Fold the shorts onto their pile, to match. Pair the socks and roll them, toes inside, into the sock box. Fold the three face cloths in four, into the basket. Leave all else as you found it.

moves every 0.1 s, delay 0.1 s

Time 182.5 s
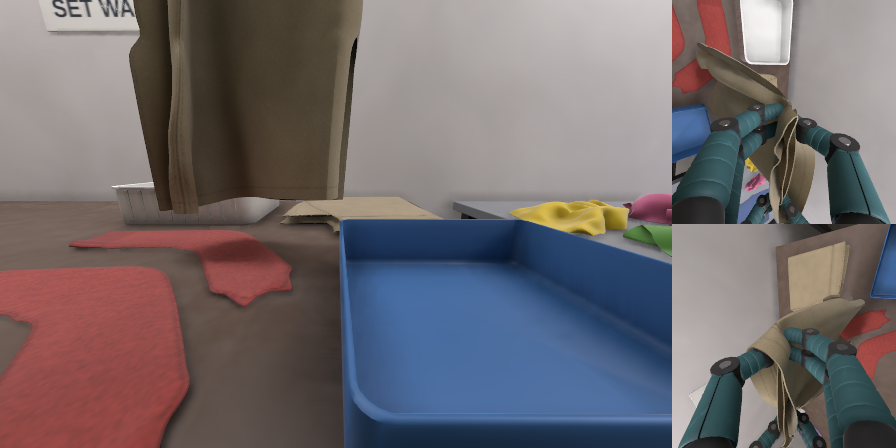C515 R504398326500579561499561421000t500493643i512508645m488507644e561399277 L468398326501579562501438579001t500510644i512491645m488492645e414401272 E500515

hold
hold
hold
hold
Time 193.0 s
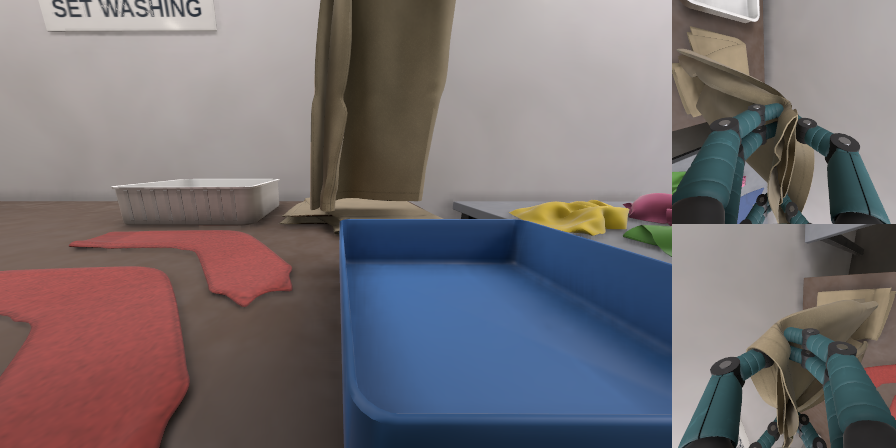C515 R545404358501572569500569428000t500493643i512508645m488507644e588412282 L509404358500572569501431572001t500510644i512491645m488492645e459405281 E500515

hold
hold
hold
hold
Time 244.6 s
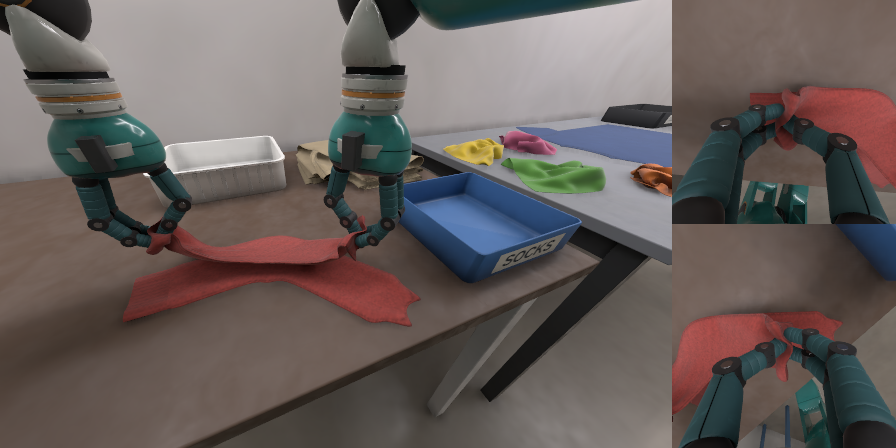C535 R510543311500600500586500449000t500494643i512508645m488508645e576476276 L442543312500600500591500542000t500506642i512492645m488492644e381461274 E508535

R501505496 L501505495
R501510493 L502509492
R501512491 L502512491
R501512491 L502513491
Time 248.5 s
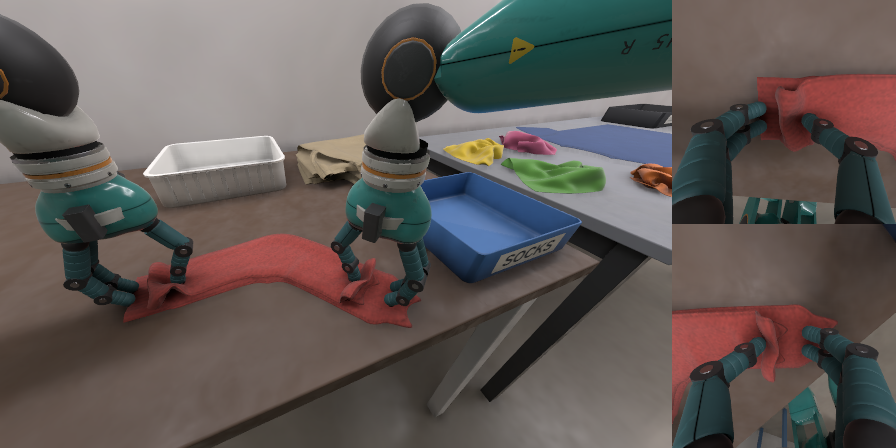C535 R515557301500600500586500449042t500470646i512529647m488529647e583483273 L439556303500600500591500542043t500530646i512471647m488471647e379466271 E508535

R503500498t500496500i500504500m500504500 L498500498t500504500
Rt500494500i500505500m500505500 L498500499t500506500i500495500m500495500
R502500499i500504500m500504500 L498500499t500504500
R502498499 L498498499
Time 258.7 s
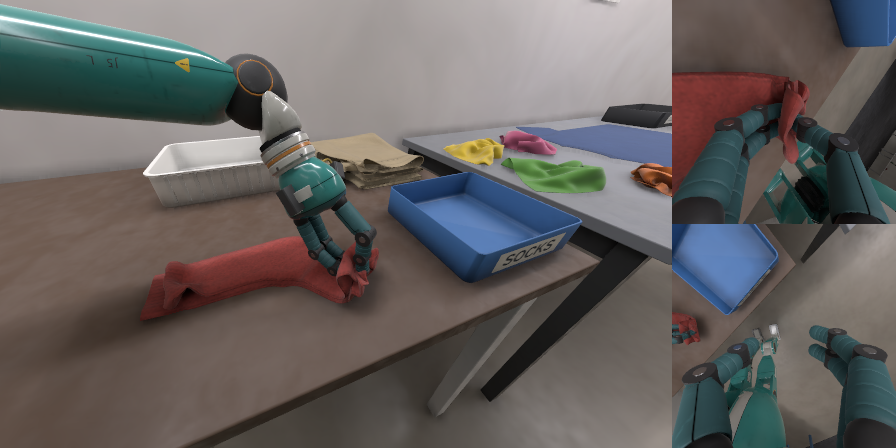C535 R590491293500600500594501465056t500463646i512536647m488536647e629447229 L507552305553579469568439460000t500512646i512494645m488495646e411493287 E508535

L494502503492500486500
L495503503492500486500
L496503502492500486500
L497502501492500486500
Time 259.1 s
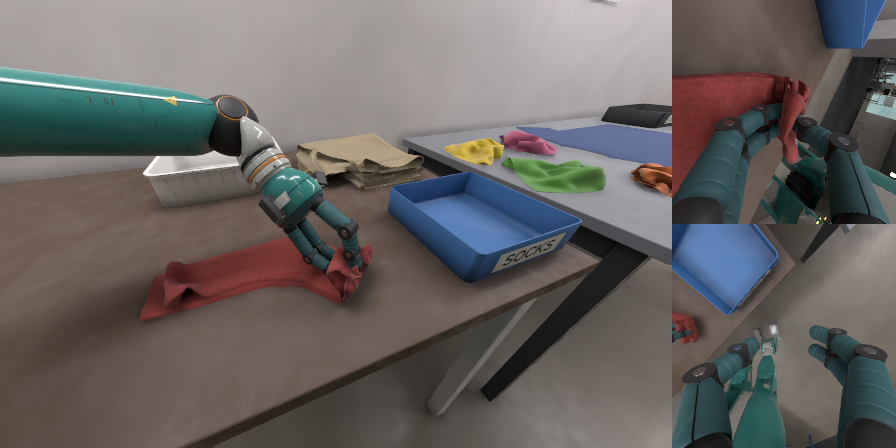C535 R590491293500600500594500465056t500463646i512536647m488536647e629447229 L505552306568562460553421468000t500512646i512494645m488496646e408501283 E508535

L498502501492500487500
L499502501495500492500
L500501500498500497500t500476487
Li500515493
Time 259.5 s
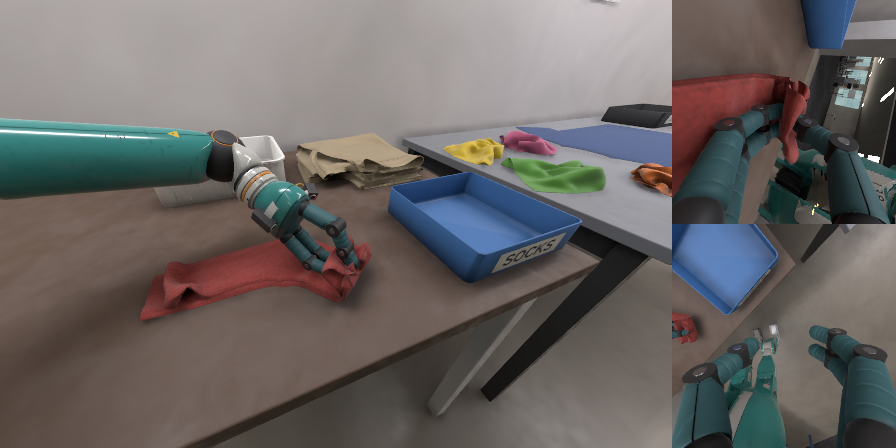C535 R590491293500600500594500465056t500463646i512536647m488536647e629447229 L504552307576547455540412476000t500512646i512494645m488496646e410507280 E508535

hold
L500500500
L497500502
L494500503501500502500
L493500504
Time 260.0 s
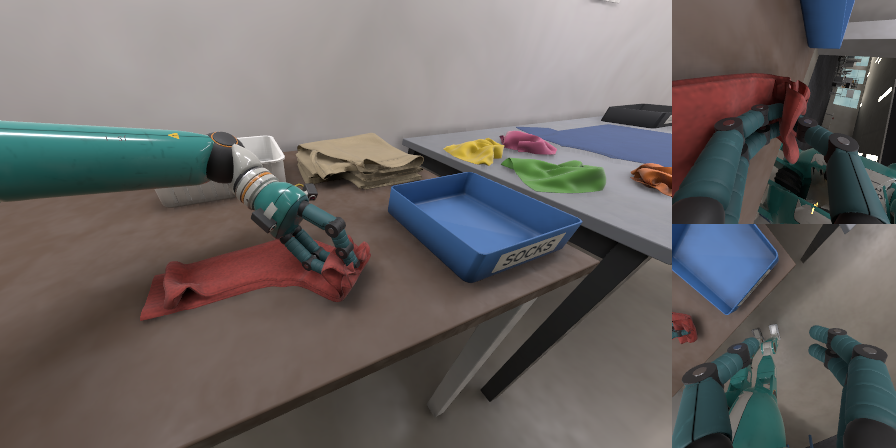C535 R590491293500600500594500465056t500463646i512536647m488536647e629447229 L503552307576547455541412476000t500512646i512494645m488496646e409506280 E508535

L493501504501500502500
L492501505501500502500
L492501505502500502500
L493501504502500502500
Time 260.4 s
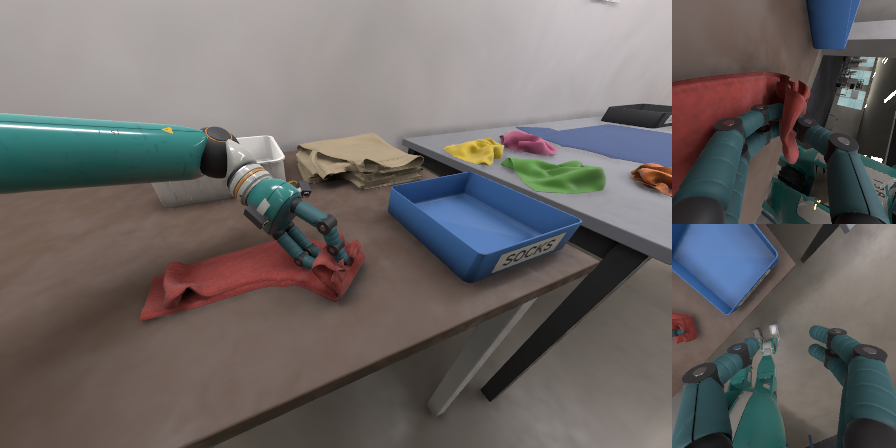C535 R590491293500600500594500465056t500463646i512536647m488536647e629447229 L500552309574551456544414474000t500512646i512494645m488496646e408504281 E508535

L494500503501500502500
L496499502501500503500t500482491i500510496m500511495
L498499501501500503500t500493497i500500499m500500499
L500498500501501502500t500503499i500492501m500491500
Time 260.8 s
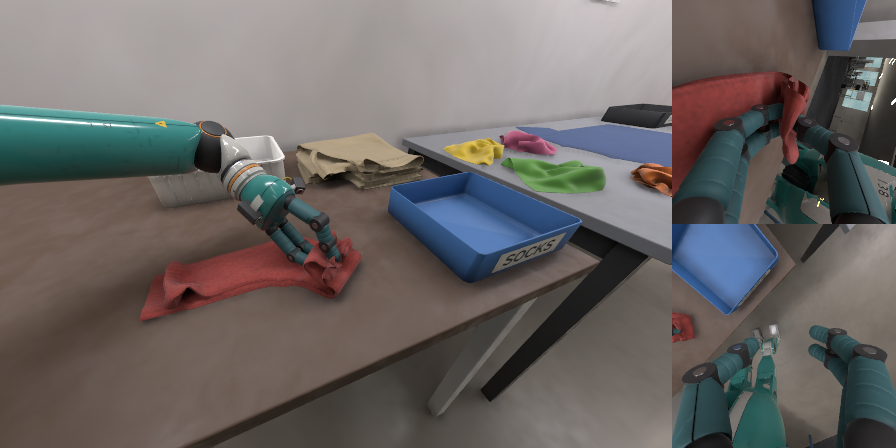C535 R590491293500600500594500465056t500463646i512536647m488536647e629447229 L498552310572554457547416472000t500512646i512494645m488495646e407503281 E508535

L500498500502500502500t500502500m500492501
L500498500502500503500t500508499i500488501m500487500
L500498500501500503500t500508500
L499498501t500505500i500495500m500495500
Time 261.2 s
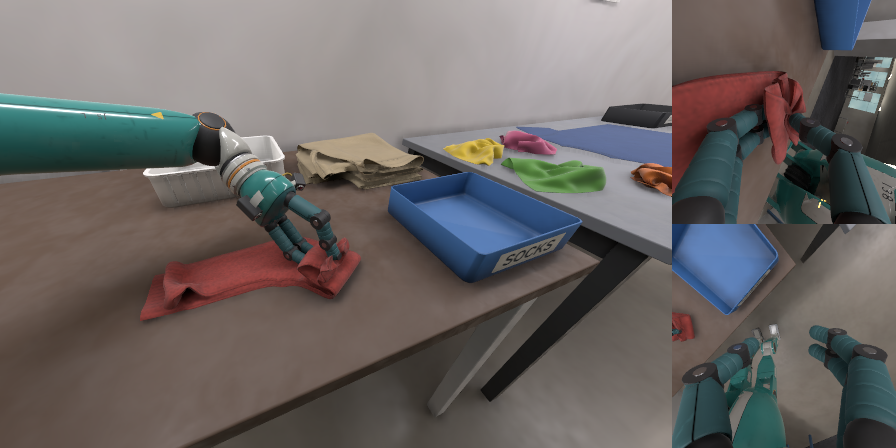C535 R590491293500600500594500465056t500463646i512536647m488536647e629447229 L498552310570558458550418470015t500517645i512484646m488485646e406501282 E508535

L496499502i500499500
L493500504t500499500i500501500
L491500505
L490500506
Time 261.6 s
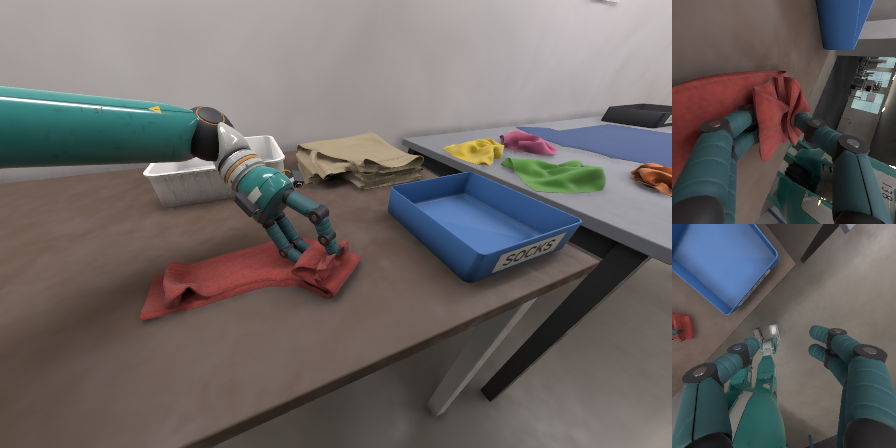C535 R590491293500600500594500465056t500463646i512536647m488536647e629447229 L496551312570559459550419470021t500520645i512481646m488481646e405500282 E508535

L489500507
L488500507
L489500506
L491500505
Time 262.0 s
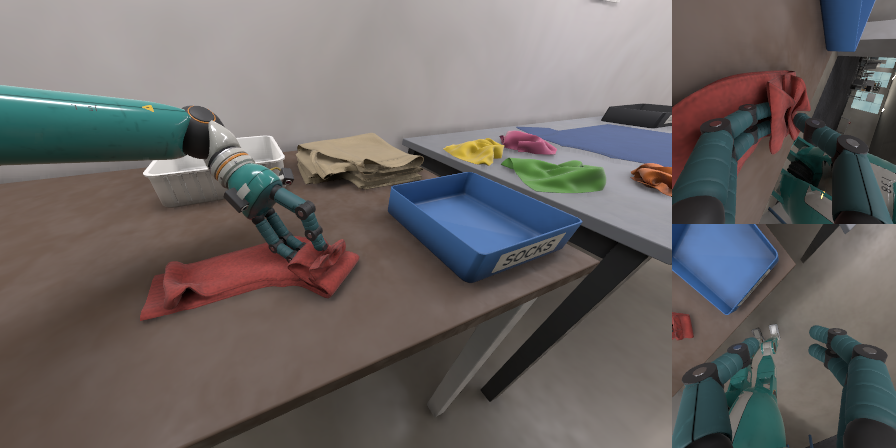C535 R590491293500600500594500465056t500463646i512536647m488536647e629447229 L491551315570558459550419470021t500519645i512482646m488482646e405500282 E508535

L492500505501500501500t500502500i500498500m500498500
L494496503503500505500
L496492502506500510500t500504500i500496500m500497500
L498488502507500512500
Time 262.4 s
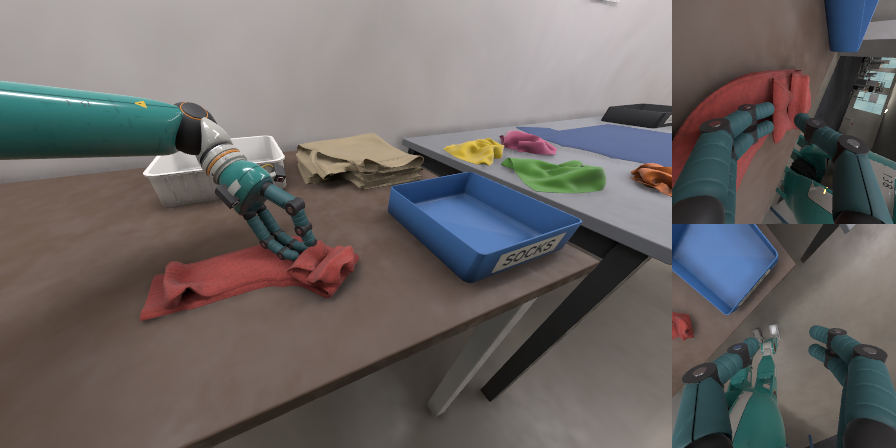C535 R590491293500600500594500465056t500463646i512536647m488536647e629447229 L488550316567563461554422468024t500521645i512480646m488480646e403496282 E508535

L498487501507500512500t500504500i500496500m500496500
L499487501507500512500
L500488501507500512500t500504500i500496500m500495500e499475508
L501491499508500514500
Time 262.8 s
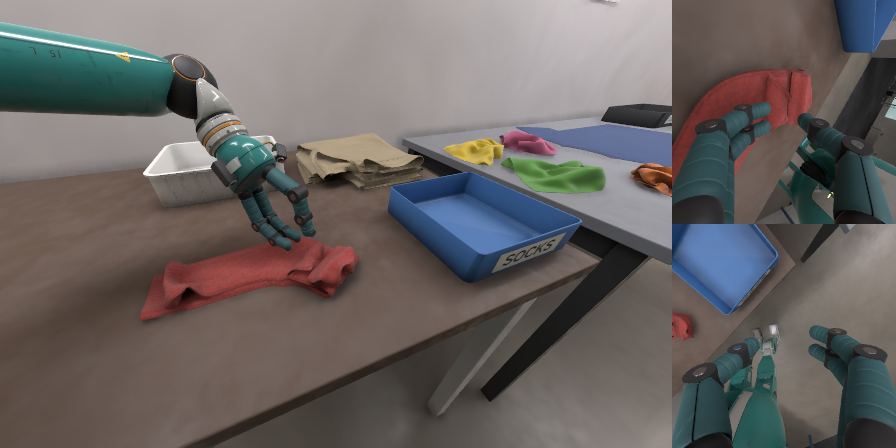C535 R590491293500600500594500465056t500463646i512536647m488536647e629447229 L487545317554578469567438460031t500525645i512476646m488477647e401486286 E508535

L503493498508501515500t500504500i500496500m500496500
L505495497508501515500t500504500i500496500m500496500
L506495496509500516500t500504500i500496500m500496500
L507496496509500516500t500504500i500496500m500496500
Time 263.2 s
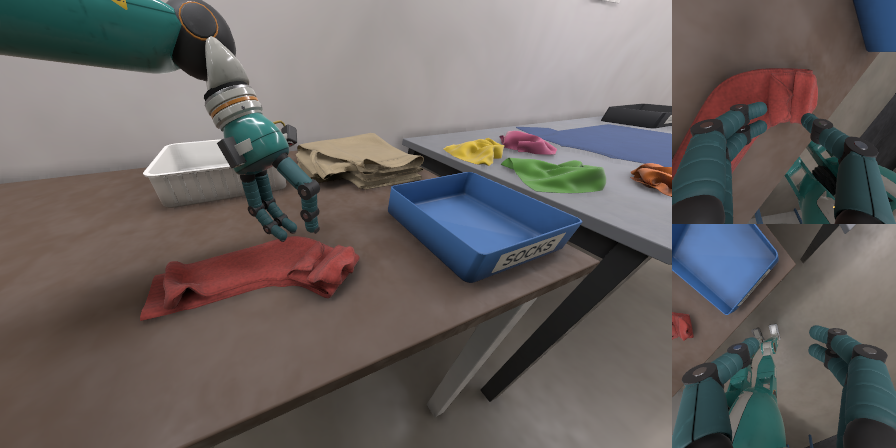C535 R590491293500600500594500465056t500463646i512536647m488536647e629447229 L488543316535591479578459453040t500529645i512472647m488472647e405477290 E508535

L507497496509500515500t500504500i500496500m500496500
L505498497509500515500t500504500i500496500m500496500
L504498498509500515500
L503499499505500509500i500498500
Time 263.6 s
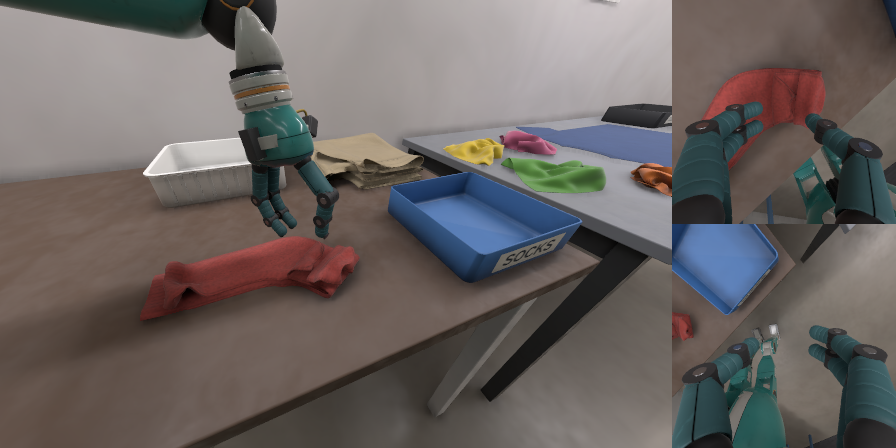C535 R590491293500600500594500465056t500463646i512536647m488536647e629447229 L490541315513599493585485450049t500534645i512468647m488468647e414471294 E508535

L501500500502500503500
hold
hold
L506503497501498503500t500502500i500498500m500498500
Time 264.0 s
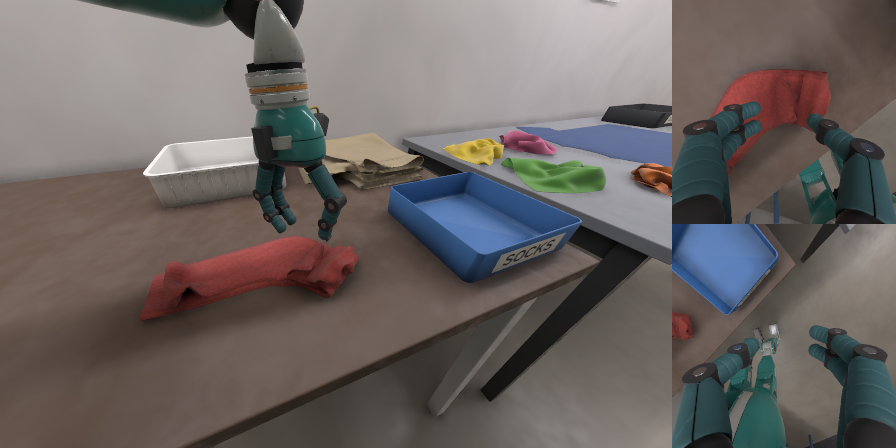C535 R590491293500600500594500465056t500463646i512536647m488536647e629447229 L490541315508600496586491449051t500535645i512467647m488467647e416471294 E508535

L512507494502497505500t500503500i500496500m500496500
L515509493503496506500t500503500m500497500
L514510494504496507500t500504500i500496500m500496500
L514509494503496507500
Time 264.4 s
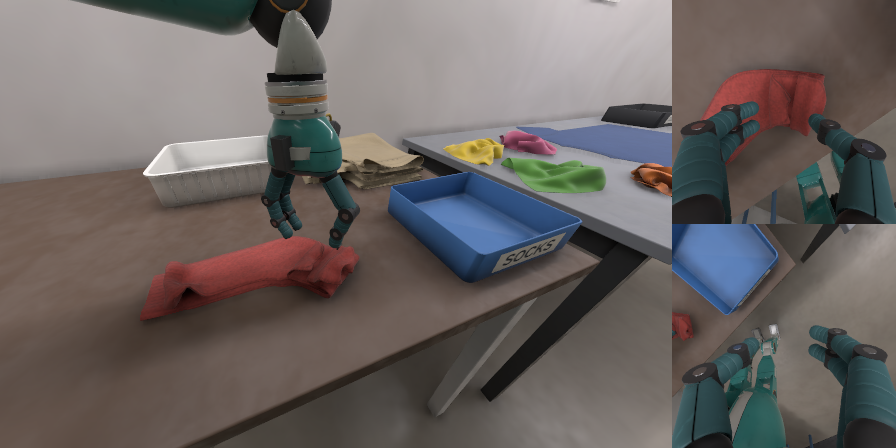C535 R590491293500600500594500465056t500463646i512536647m488536647e629447229 L495544313500600500588499453056t500537645i512464646m488464647e424472296 E508535

L514509494503496506500t500503500i500497500m500497500
L513509494504496506500
L512510494503496506500
L508510497502497504500
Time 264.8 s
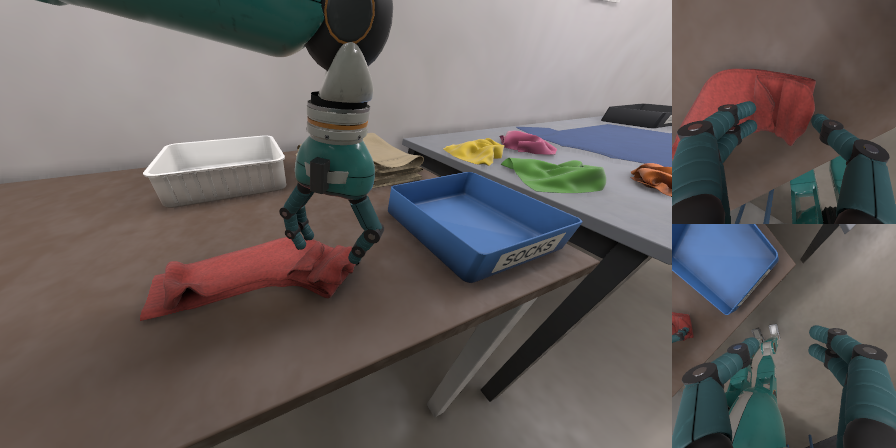C535 R590491293500600500594500465056t500463646i512536647m488536647e629447229 L501549310491599504591510459062t500540645i512461646m488461647e435474297 E508535

L503510499
L500511499
L500511500
L500511500
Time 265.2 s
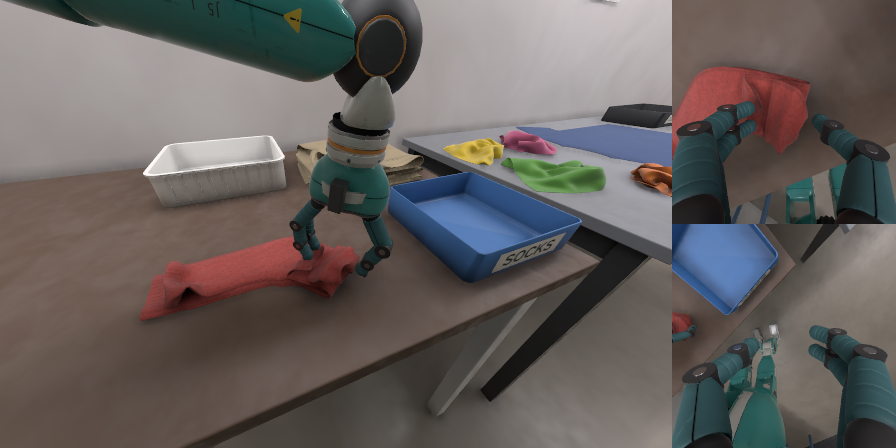C535 R590491293500600500594500465056t500463646i512536647m488536647e629447229 L502553310488599505591513461063t500540645i512461646m488461646e437476297 E508535

L500510500
L499506500t500496500i500503500m500503500
L498503501500500501500t500497500
L497503501501500502500t500495500i500504500m500504500
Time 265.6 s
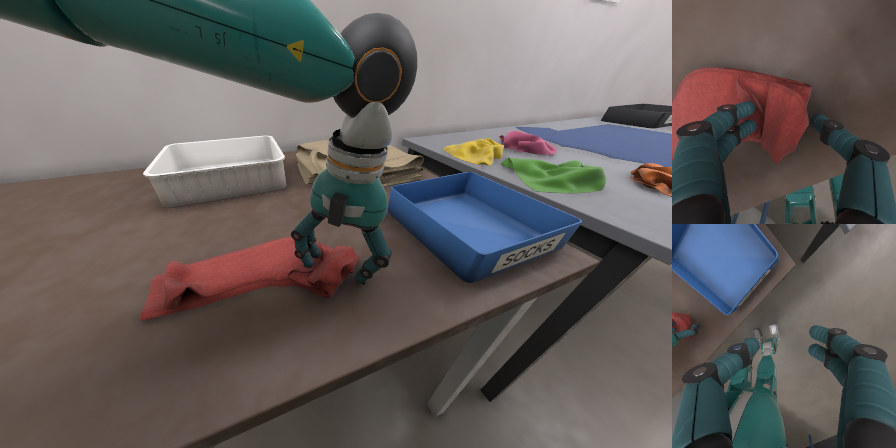C534 R590491293500600500594500465056t500463646i512536647m488536647e629447229 L502556310488599505591513461061t500540645i512461646m488462647e437478297 E508535

L496502501t500487498i500509499m500509499
L495503502501500503500t500479497i500515498m500514498
Lt500479495i500516497m500516497
L498501501501500502500t500484496i500514497m500514497
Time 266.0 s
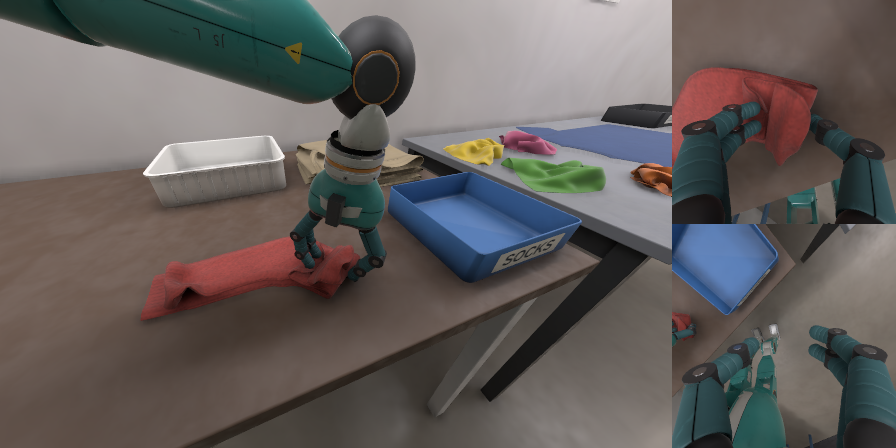C535 R590491293500600500594500465056t500463646i512536647m488536647e629447229 L501556310486599506591516461037t500525643i512471645m488471645e438478297 E508535

L498500501t500506503i500497502m500497502
L497500501500500502500t500512505
L497500501500500502500t500510504i500493503m500493503
L497501501i500497502m500496502
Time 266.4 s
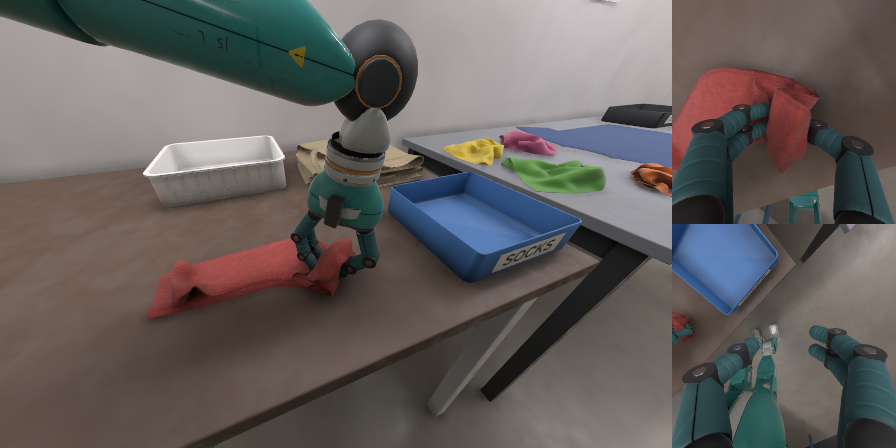C535 R590491293500600500594500465056t500463646i512536647m488536647e629447229 L500556311483598507590518461034t500524644i512473646m488473646e438477297 E508535

L498502501501500501500t500500501i500503501m500502501
L497502501t500497500i500504499m500504499
L496502502500500499500t500490497i500509497m500510497
L495501502499500498500t500482494i500514495m500515495
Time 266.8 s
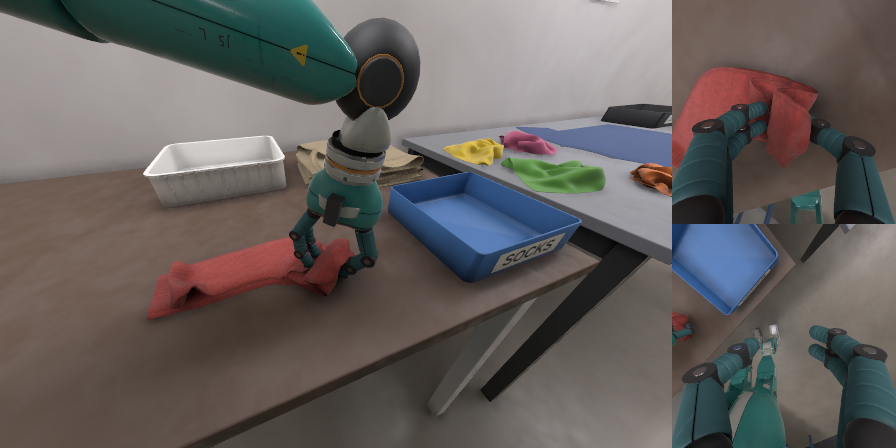C534 R590491293500600500594500465056t500463646i512536647m488536647e629447230 L499556311483598508590519461032t500524645i512475647m488474647e437477297 E508535

L497500501t500482494i500514496m500515496
L498499501499500499500t500485495i500513497m500513497
L498499501499500498500t500509505i500497503m500497503
L498500501t500512505m500495503
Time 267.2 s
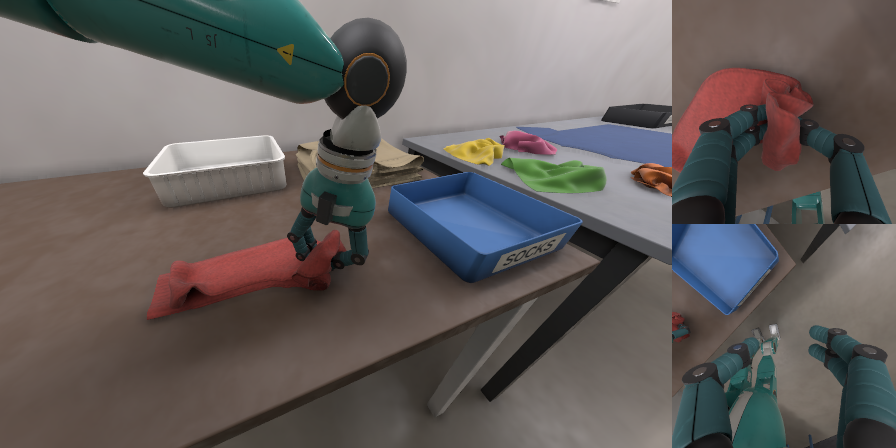C535 R590491293500600500594500465056t500463646i512536647m488536647e629447229 L497556312485599507591517461006t500509641i512486644m488486644e435477297 E508535

Lt500513505i500495503m500494503
Li500496502m500495502
Lt500501501
Li500497501m500497501
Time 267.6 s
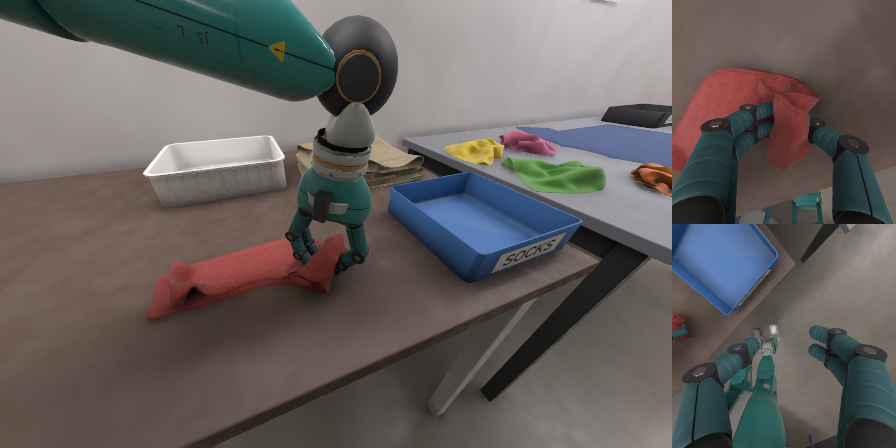C535 R590491293500600500594500465056t500463646i512536647m488536647e629447229 L497556312486599506591516461024t500522646i512481647m488481647e434477297 E508535

Lt500498499
hold
Lt500494499i500505500m500505500
L498501500t500495500i500506500m500506500
L497501501t500495500m500506499
L497501501t500495500i500506499m500507499
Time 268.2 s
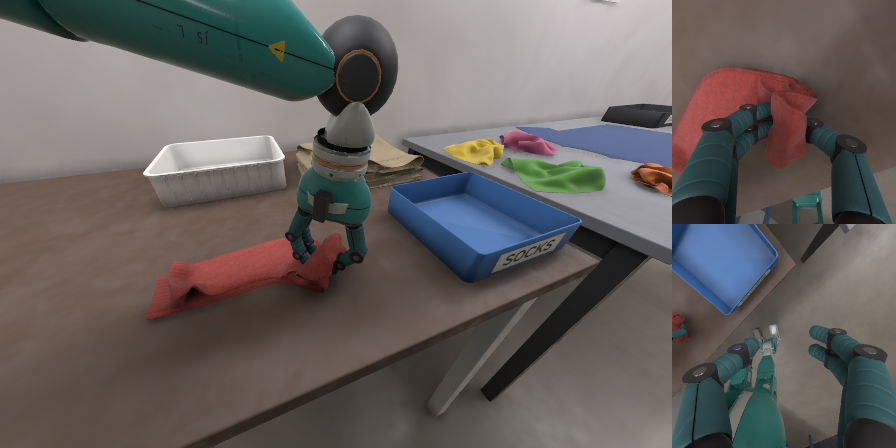C535 R590491293500600500594500465056t500463646i512536647m488536647e629447229 L497556312486599507591516461015t500516645i512484647m488484647e434477297 E508535

L498501501t500495500i500506500m500506500
Lt500495500i500506500m500505500
L499501500t500495500i500506500m500506500
Lt500494499i500507499m500507499
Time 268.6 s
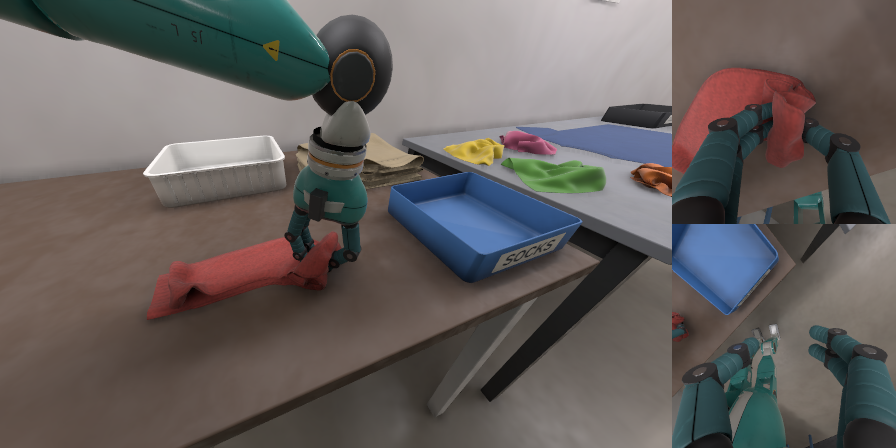C535 R590491293500600500594500465056t500463646i512536647m488536647e629447229 L496555312486599507591516461008t500513646i512487648m488488647e433476297 E508535

L500501500499500498500t500493499i500508499m500507499
L500500500497499493500t500498499i500503499m500505499
L499498500495498487500t500488495i500510496m500510496
L499495500493498484500t500479489i500517492m500517492
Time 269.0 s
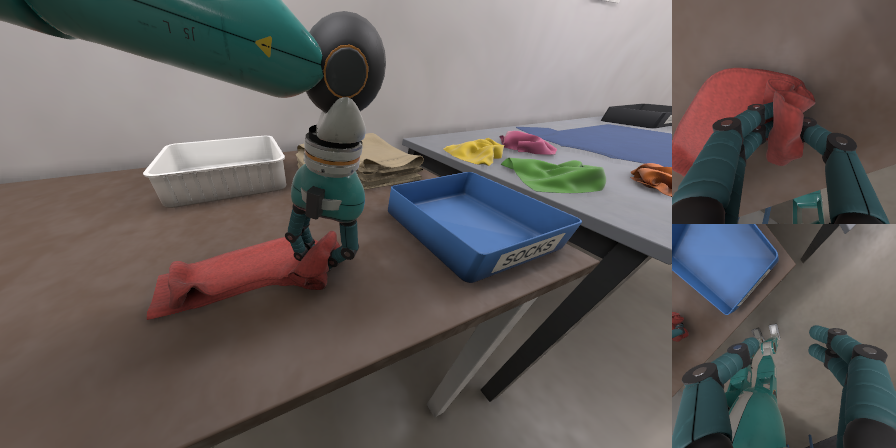C535 R590491293500600500594500465056t500463646i512536647m488536647e629447229 L496555312492600504592509462006t500513647i512489648m488490648e428477296 E508535

L499493500493497484500t500473485i500522489m500521489
L499491500494497484500i500521490
L499491500494498483500
L499493500494498484500
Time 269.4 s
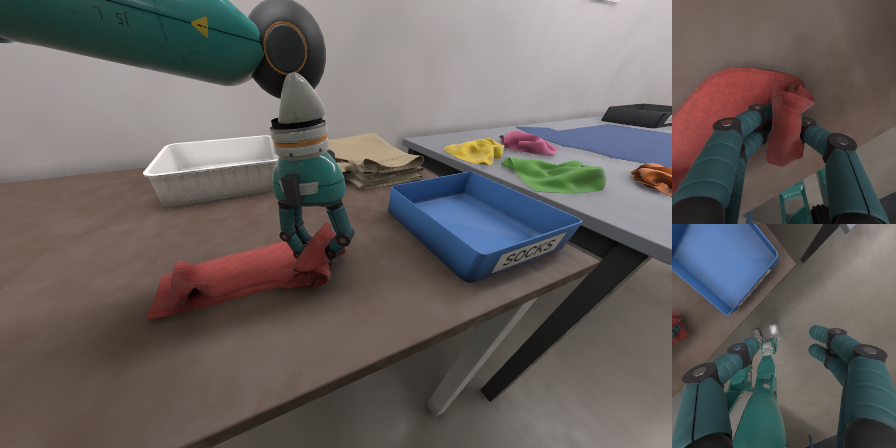C535 R590491293500600500594501465056t500463646i512536647m488536647e629447229 L496552312516599495592483465003t500511646i512490647m488492647e415479293 E508535

L498496500494497484500
L498498500495497484500m500519491
L497500500496496484500
L495501501496495483500
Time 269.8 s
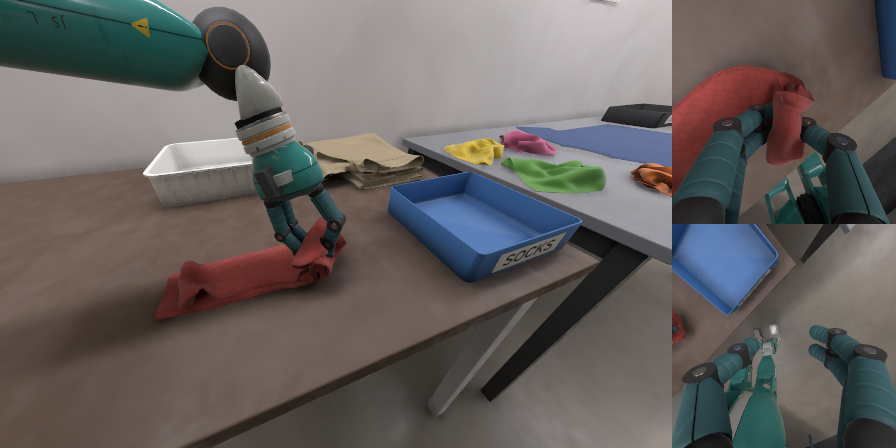C535 R590491293500600500594501465056t500463646i512536647m488536647e629447229 L496550312539591488587459471003t500511646i512491647m488492647e404484288 E508535

L493501501496496484500
L492501502496496484500
L492502502496495484500
L492502502496495484500
